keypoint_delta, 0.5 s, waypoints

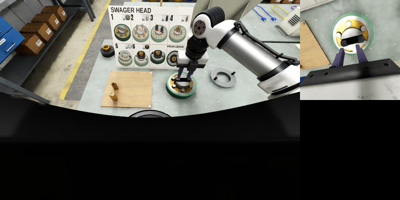R 166 381 329, 0 100 1, 100 0 -5, 35. Base. Head 0 63. Camera 484, 0 89 45, 100 0 0

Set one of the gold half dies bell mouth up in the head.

R308504458505501501495501497 B500500500
